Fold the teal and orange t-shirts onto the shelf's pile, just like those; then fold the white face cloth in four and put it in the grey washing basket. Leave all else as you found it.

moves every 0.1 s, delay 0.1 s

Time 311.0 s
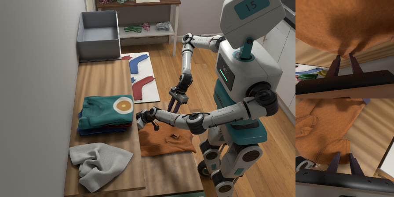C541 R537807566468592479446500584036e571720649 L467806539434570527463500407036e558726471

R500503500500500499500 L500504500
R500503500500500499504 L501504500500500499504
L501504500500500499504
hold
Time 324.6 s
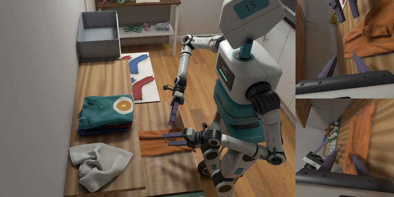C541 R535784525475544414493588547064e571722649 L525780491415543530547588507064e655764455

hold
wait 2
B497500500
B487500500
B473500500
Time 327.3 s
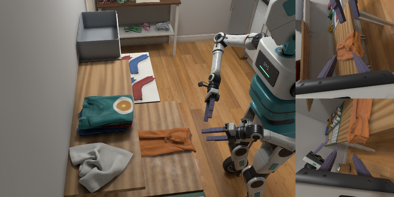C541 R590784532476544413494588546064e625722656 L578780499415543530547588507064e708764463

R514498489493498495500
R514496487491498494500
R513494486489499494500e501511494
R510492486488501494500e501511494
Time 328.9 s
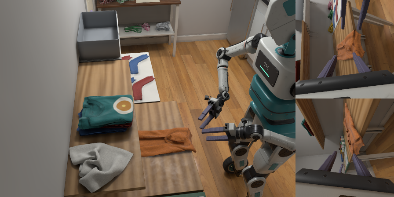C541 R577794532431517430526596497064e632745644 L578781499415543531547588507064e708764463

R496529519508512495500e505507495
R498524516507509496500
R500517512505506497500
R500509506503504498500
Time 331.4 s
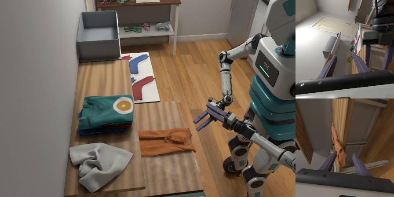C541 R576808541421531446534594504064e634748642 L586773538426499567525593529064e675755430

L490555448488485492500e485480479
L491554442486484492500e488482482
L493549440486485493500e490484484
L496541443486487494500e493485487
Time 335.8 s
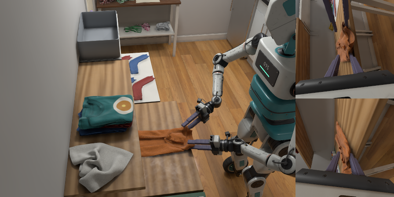C541 R554800529422531446535594504038e623747632 L558800499409531530534594506038e655743424

hold
hold
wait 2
L500500499
hold
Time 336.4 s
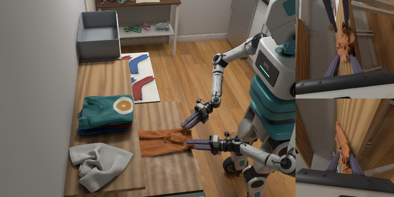C541 R554800529422531446535594504038e623747632 L558800499409531530534594506038e655743424

hold
hold
R500501500500500500493 L500502500500500500492
R500503500500500500485e497500499 L500504501500500500485
R501504499 L501505501
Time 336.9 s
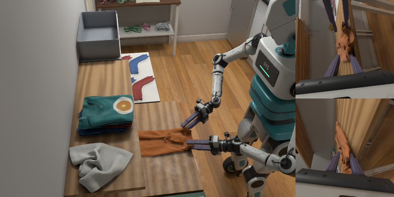C541 R554801529422531446535594504038e622747632 L558801499409531530534594506038e655743424

R501503500500500501477 L501505500500500500477
R502504501 L501504500
R501505501500500500487 L501504501500500500494
R501504500 L501504501
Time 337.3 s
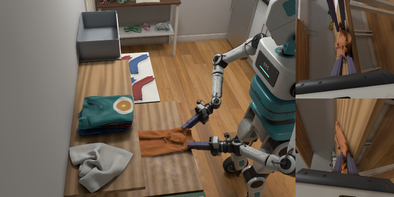C541 R554803529421531446534594504008e623748632 L558803499409530530534594506009e655744425

R501504500500500500495 L501504501500500500495
R501504500 L501504500
R501503500 L501504500
R501502500 L500503500
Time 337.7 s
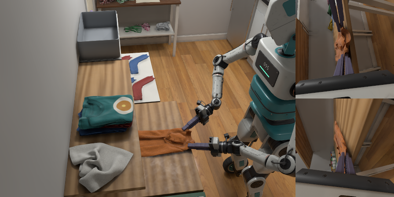C541 R555804529421531446534594504004e623749631 L559804499409530530534594506004e655745425

hold
hold
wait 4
R502498502501500499500 L503497499500500498500
R506495504501500497500 L507494499500500496500
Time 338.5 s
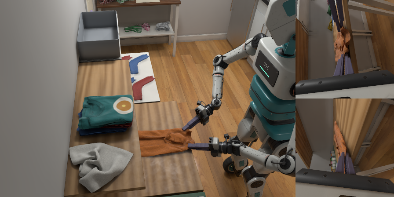C541 R555804530422532447535594505004e623748632 L559804499410531530535594506004e655745425

R510490506501500494500 L512490498501500494500
R513487507501500491500 L516487498501500492500
R515485507501500489500 L517484499501500490500
R517483506502500488500 L517483500502500488500e494475484
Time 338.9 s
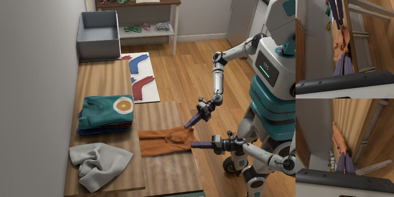C541 R560800532425540447544589506004e622742638 L565800499413540530544590507004e656738419

R518481505502500488500 L518481502502501487500
R518481505502500487500 L519480502502500487500
R518480504502500487500 L520479502502500487500
R518479502502500487500 L519479502502500486500
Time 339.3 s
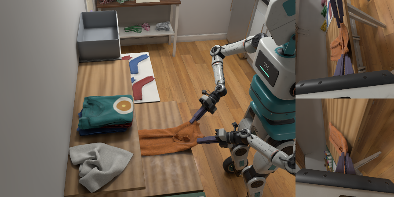C541 R568791535435555448561579508004e617733643 L573791499423555531560579509004e654727413

R518479502502500486500 L518480502502500486500
R518479502502500486500e486476502 L518481503502500487500
R517480503502500487500 L518480504502500487500
R517481503502500487500 L518480503502500486500
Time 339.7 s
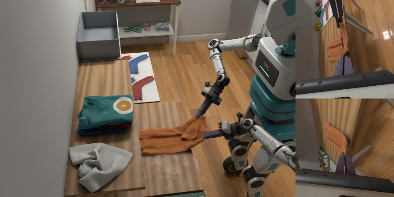C541 R577781536447569450575565510004e612723644 L582782500435569533575565511004e651716409

R517481503502500486500 L518481502502500486500
R517481503502500486500 L517481503502500486500
R516482503502500487500 L516482503502500487500
R515484502502500489500 L515484502502500489500
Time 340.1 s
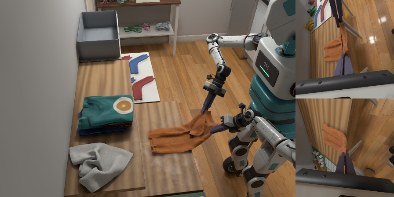C541 R585772537464580452588546512004e608715645 L590772501452580536588546513004e649708408

R511488501502500491500 L511488502501500491500
R507492500501500494500 L506492502501500494500
R503496500500500497500 L502496501
L501499500500500499500
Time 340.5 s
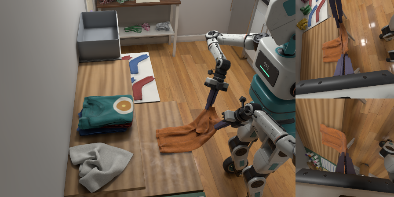C541 R589768537472584454592538513004e607712644 L594768502460584537592538514004e648705408

hold
hold
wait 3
R499501500
hold
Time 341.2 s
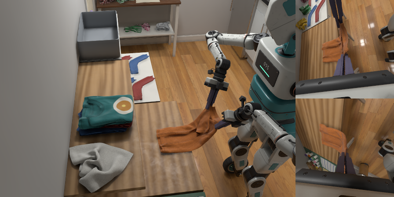C541 R588768537472584454592538513004e607712644 L594768502460584537592537514004e648705408

hold
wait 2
R502497500501500498500 L501498500500500498500
R504494500501500496500 L502496500501500496500
R506492500501500493500 L503493499501500493500
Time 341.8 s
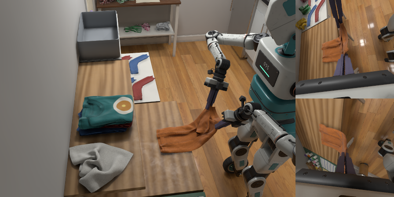C541 R589767537474585454593536513004e606711644 L594767502462585537592536514004e647704408

R507490499501500491500 L505491498501500492500
R507491499501500492500 L505491499501500493500
R505494500501500495500 L503494500501500495500e498491499
R502497500 L502497501501500497500e498493500
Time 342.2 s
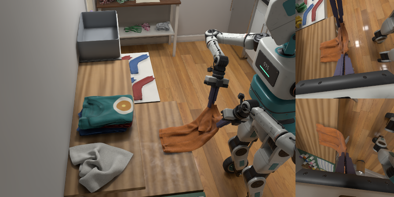C541 R592763537483588455596525513004e604708642 L596764502471588538596526514004e646700408

R500499500500500499500 Le499499501
hold
hold
hold
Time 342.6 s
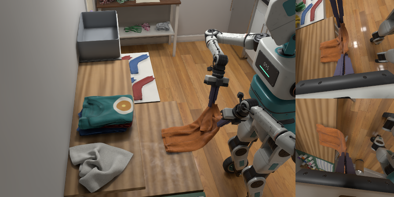C541 R592763537484588456596524513004e604708642 L597763502472588539596524514004e646700408

hold
hold
B503500500
B513500500
B528500500
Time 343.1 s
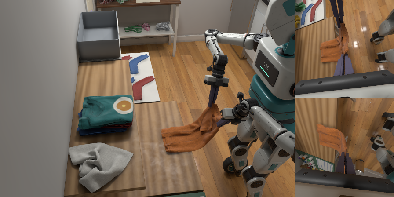C541 R591763537484588456596524513004e602708642 L595763502472588539596524515004e644700408

B541500500
B550500500
B554500500
B552500500
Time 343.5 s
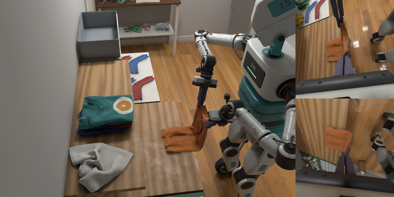C541 R569763534484588456596524513004e581708639 L574763499472588539596524514004e623700405

B544500500
B531500500
B515500499
hold
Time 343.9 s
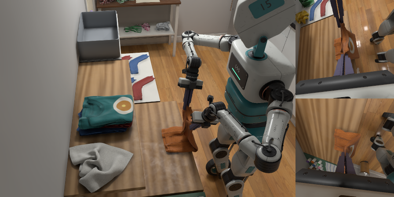C541 R554763532485588456596523513004e567708637 L558764497473588539596523514004e609700403

hold
hold
hold
hold
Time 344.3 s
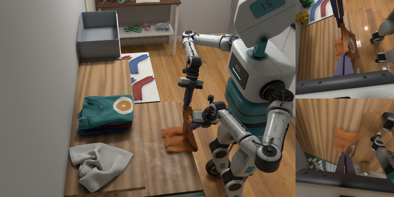C541 R555763532484588456596524513004e567708637 L560763497472588539596524514004e609700403

hold
hold
hold
hold
hold
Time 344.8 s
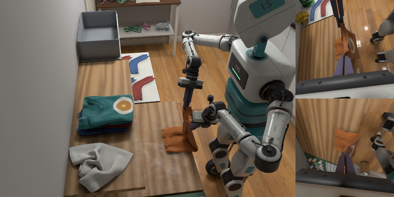C541 R555763532484588456596524513004e567708637 L559763497472588539596524514004e609700403

hold
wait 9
R498502500500500498500 L498502500500500498500
R495504500501500495500 L496504499501500495500
R491507500501500492500 L492507499501500492500
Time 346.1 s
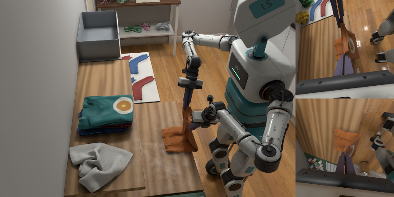C541 R555763532486589456597521513004e567708637 L559764497474588539597522514004e608700403

R489510499501500490500 L490509499501500490500
R488512499502500488500 L488511498502500488500
R487513499502500487500 L487513497502500487500
R486513499502500488500 L487514498502500487500
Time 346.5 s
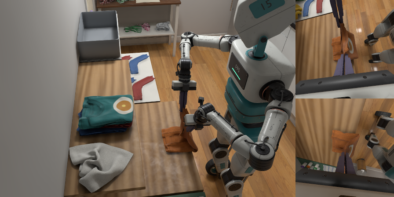C541 R550768532501591458599505513004e565710633 L554768496489590541599505515004e602702407

R486514499502501488500 L487515499502499488500
R487515499502501488500 L487516498501499488500
R487517499502500489500 L487517497501500489500
R486518499502500489500 L486517498502500489500
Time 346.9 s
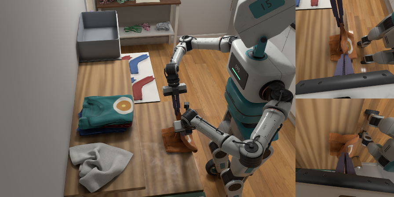C541 R544774531519590460598485513004e561713626 L549775495507590544598485515004e594706413

R487518498502500489500 L486518499502500489500
R487517498502500490500 L487519499501500489500
R487518498502500490500 L488518498501500490500
R488519498501501490500 L488518498501500491500
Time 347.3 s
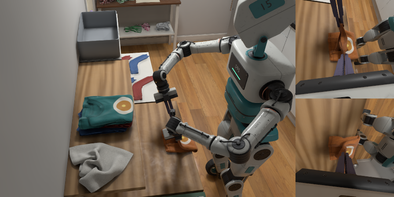C541 R538782531534586463594468513004e558718615 L543783495523586546594468514004e587712423

R488519498501501490500 L487519497501499491500
R488519498502500491500 L488519498501499490500
R488519498502500491500 L489518498501500491500
R489518499502500493500 L490518499500500493500
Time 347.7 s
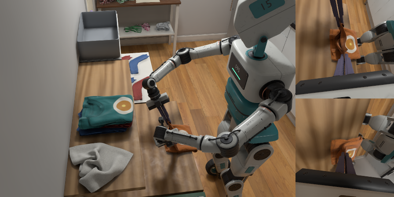C541 R532792530549579464587452512004e556722599 L537792494537579549587452513004e579717437

R491516499502500495500 L491517499500500494500
R493513499502501496500 L493512499500500496500
R496509500 L495508499499500498500
R498504500501500499500 L497505499499500499500
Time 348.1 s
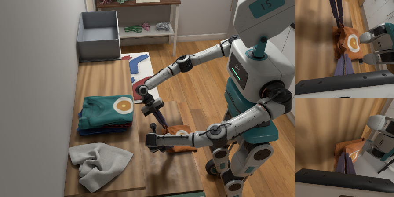C541 R529797529554576465583446511004e556722585 L535797494542576549583446512004e575721451

hold
hold
hold
hold
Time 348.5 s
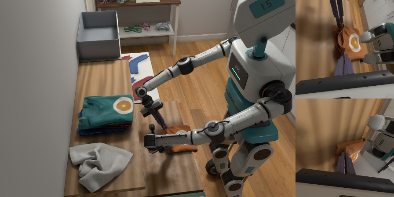C541 R529797529555576466583445511004e556722582 L534798494543576548583446512004e574721452

hold
R501500500
hold
R501500501
hold
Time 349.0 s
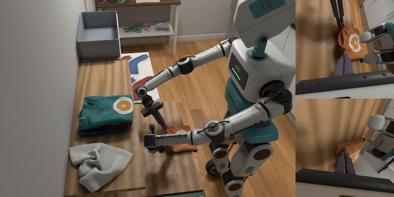C541 R529797529555576466583445511004e556722583 L534798494543576549583446512004e574721452

hold
hold
hold
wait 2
R498501500499500503500 L500501499500500502500
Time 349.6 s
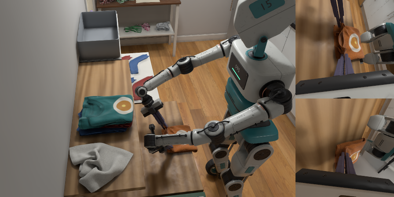C541 R529797529555576466583445511004e556722583 L534798494543576549583446512004e574721452

R497502499499499506500 L499503499500500505500
R497502500499499506500 L498504498499499506500
R497502500499500506515 L498503498499499506514e506495480
R496502500498500507504e499498520 L497502499499500507504
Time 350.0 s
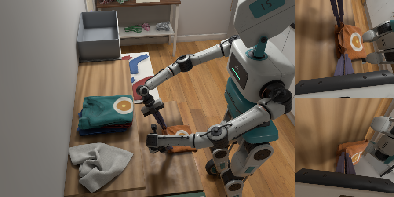C541 R528798529548581465588454512004e556723592 L533800493536580548587453514004e577720444

R496501500498500507510 L497501500499500507510
R497500500499500506500 L497500500499500507500
R497500499499500506500 L496500499499500507508
R497500499499500506509 L496500499500500506500
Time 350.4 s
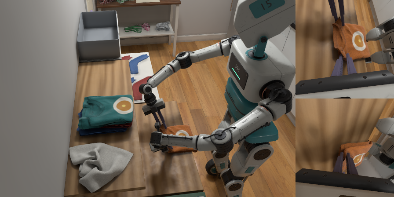C541 R526799529539585464592463513014e556722599 L532800493527585546592463514022e580718437

R497501500499500507514 L496500499500500506507
R497501500499500507500 L497501499499500507500
R497500500499500506508 L497501500499500507507
R497500499498500506500 L497500500499500506500
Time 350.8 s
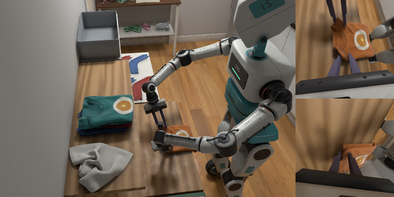C541 R525799529530588462595473513036e557722604 L530800493518587545595473514036e582718432

R496501500499500507500 L496500499499500506500
R494500499499500506500 L493500500499500506500
R489499497499500505500 L489500499499500505500
R483500496499500507500 L484500499499500507500
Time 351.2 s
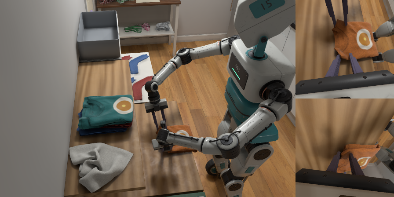C541 R522799528522589461597482514036e557722607 L527801492510589544597482515036e583717430

R479500495498500510500 L479500498499500510500
R481500496498500511500 L480500497499500512500
R484499498498501512504 L484499498498500513504
R488493499498501513500e501493516 L489493498498500513500e507491486
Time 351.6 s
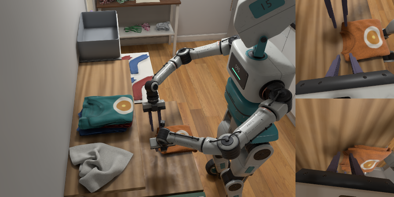C541 R514799526507591459599499514036e558722609 L519801492495591542599499515036e584717428

R491485500498500513507 L492485497498500513508
R493479501498500513500 L495480497498500513500
R495478502498500513500 L496477497498500512500
R498479503498500513500 L499479497498500512500
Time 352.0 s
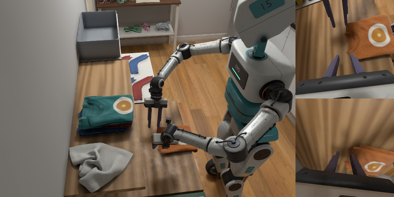C541 R510791527488589456597520513043e559717618 L516792490477589539597519514044e589711421

R501482503498500512507 L501481498499500512506
R504483504498500511500 L505484499499500512500
R507484505498500511500 L507484498498500512500
R511485505498500512500 L511484498498500512500
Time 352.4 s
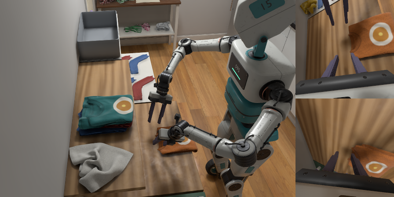C541 R512783529472584454592538512050e563715627 L517784489460584537592538514050e595708413

R514486506499499512500 L515485499499500511500
R515488506499499511500 L517488500499500511500
R515489505498500509507 L516490500499500510508
R512492503498500507500 L513493500499500507500
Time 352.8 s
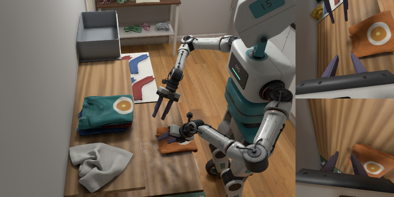C541 R518777531458577452584553512050e568715635 L524778489446577535584553513050e604708407

R508495502499500505500 L508495499499500505500
R504498501 L503498499
L501500500
hold
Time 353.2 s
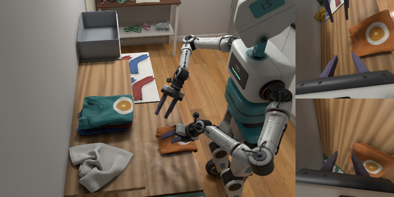C541 R520776532455574451581557511057e570716637 L526777489443574535581557513058e607709406

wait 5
L501500500
hold
hold
hold
B496500500
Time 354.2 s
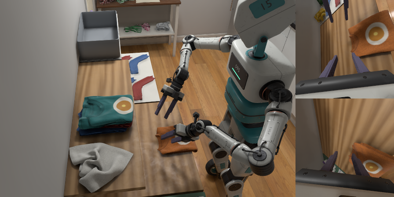C541 R520776532455574451581557511057e570716637 L526777489443574535581557513058e607709406

B486500500
B472500500
B459500500
B449500500
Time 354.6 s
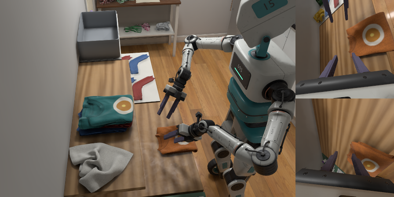C541 R529776533455575451582557511057e581716639 L535777490443575535582556513058e618709407

B443500500
B442500500
B444500500
B449500500
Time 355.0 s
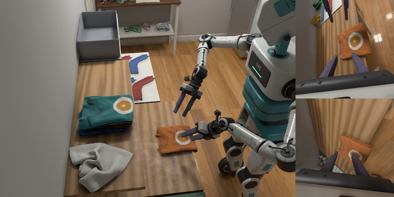C541 R554776536455574451581557511057e606716642 L560777493443574535581557513058e643709411

R499500500 B458500500
B471500500
B485500500
hold
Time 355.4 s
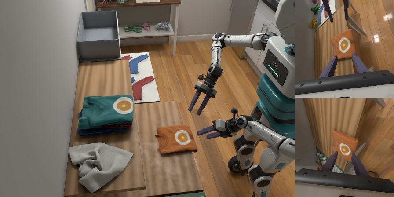C541 R571776539454574451581557511057e620716644 L577777496443574535581557513058e657709412

hold
hold
hold
hold
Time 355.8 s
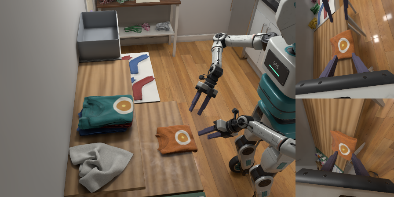C541 R570776539455575451582557511057e620716644 L576777496443574535581557513058e657709412

hold
hold
R503503500500500502500 L502503501499500502500
R506507500500500505500 L505506503499500504500
